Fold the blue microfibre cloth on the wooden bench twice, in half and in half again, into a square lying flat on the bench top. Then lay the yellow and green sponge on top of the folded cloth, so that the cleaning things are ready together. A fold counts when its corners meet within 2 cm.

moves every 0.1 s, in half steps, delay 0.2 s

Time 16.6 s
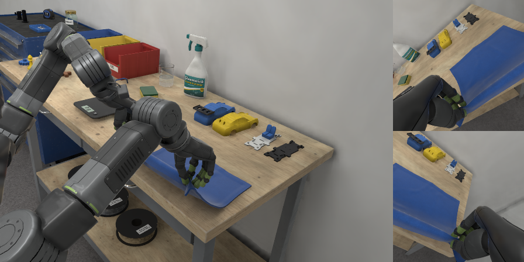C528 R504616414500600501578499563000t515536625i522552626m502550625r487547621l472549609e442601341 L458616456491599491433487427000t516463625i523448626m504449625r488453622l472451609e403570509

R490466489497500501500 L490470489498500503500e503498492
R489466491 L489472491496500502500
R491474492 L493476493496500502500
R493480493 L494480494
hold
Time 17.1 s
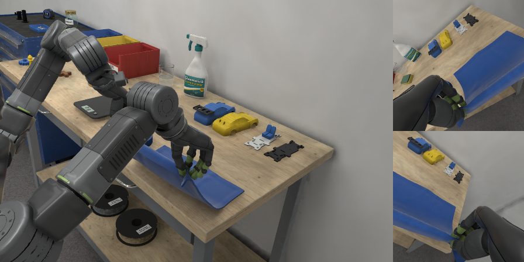C528 R502609412500600500578500563000t515536625i522552626m502550625r487547621l472549609e441597342 L456609454488599488433483428000t516463625i523448626m504449625r488453622l472451609e402568508

hold
L498498499
hold
hold
hold
hold
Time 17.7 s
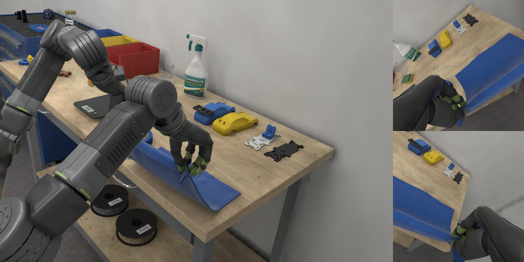C528 R501607412500600500578500563000t515536625i522552626m502550625r487547621l472549609e441596342 L455607454488598487433482428000t516463625i523448626m504449625r488453622l472451609e402568507

R498498499
R500500500 L500498500
R501500503 L502500504
R504502505500502500500 L506502506
R506504509 L508506510
R508506510 L510508511
R510510514501500498500 L510512514
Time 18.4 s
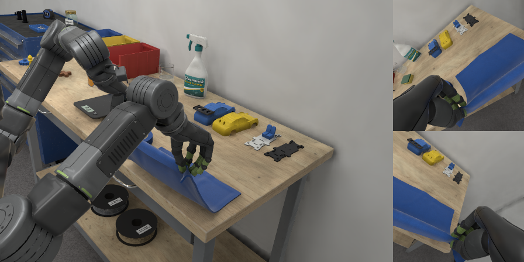C528 R503608413500600500578500562000t515536625i522551626m502550625r487547621l472549609e441597344 L457608455488598487433482428000t516463625i523448626m504449625r488453622l472451609e402569508

R514514516 L510512514
R515514517501502498500 L511512516
R515512517 L512514519
R514514516504502498500 L514514518
R514518516 L515514517
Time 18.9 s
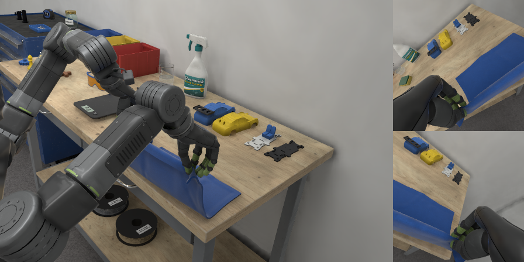C528 R507612417501600500579499562000t515536625i522552626m502550625r487547621l472549609e442598348 L460612459488598487433482428000t516463625i523448626m504449625r488453622l472451609e403571510

R514518516502502497500 L515514517
R514518516502502497500 L514516516
R514518516503502495500 L513518517
R514518516 L514518516
R512518515503502495500 L515516514
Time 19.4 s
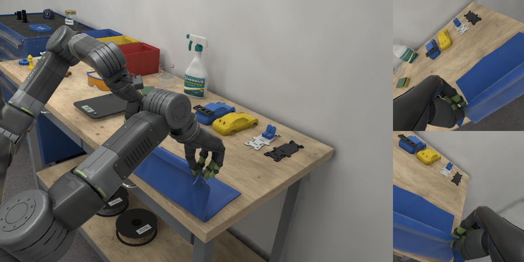C528 R511617422503600503580496560000t515536625i522552626m502550625r487547621l472549609e443601351 L465616464488598487433482428000t516463625i523448626m504449625r488453622l472451609e404574513

R512518515 L515516514e514516509
R511518512504502498500 L513518513
R511516512504502498500 L512518515
R510518514503502495500 L512520515499500502500
R509518515503502495500 L511518516
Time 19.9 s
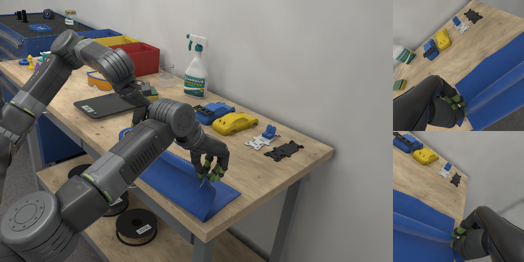C528 R515622426505600505580493559000t515537625i522552626m502550625r487547621l472549609e444604354 L469622468488598487433482428000t516463625i523448626m504449625r488453622l472451609e406577516

R511520516502502497500 L511518516499500502500
R512518515502504497500 L511518516497500501500
R512518515 L511520516
R513516513502502497500 L511520516499500502500
R513518513502502497500 L509522515498500503500
